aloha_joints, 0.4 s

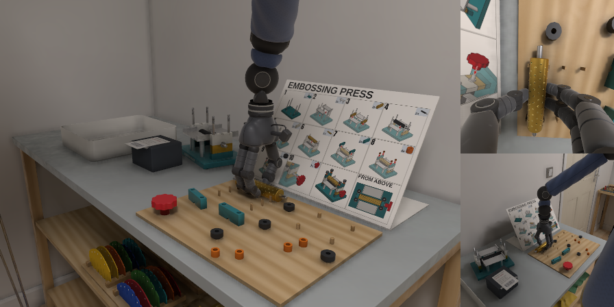R joints 80 43 -118 95 -56 -10 -45, 707 -311 31, 0 0 -100, -100 -10 0, 25, tips 0 -25 176, 15 23 177, -15 23 178. Torso joints 921. Base. Camera 107 -975 389, 58 76 -29, 79 -61 0
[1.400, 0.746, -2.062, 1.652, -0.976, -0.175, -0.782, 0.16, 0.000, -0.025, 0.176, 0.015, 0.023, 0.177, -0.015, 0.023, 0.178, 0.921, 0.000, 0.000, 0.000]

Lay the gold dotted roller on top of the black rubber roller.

[1.435, 0.765, -2.044, 1.697, -1.021, -0.167, -0.750, 0.07, 0.000, 0.005, 0.162, 0.015, 0.001, 0.169, -0.015, -0.002, 0.168, 0.921, 0.000, 0.000, 0.000]
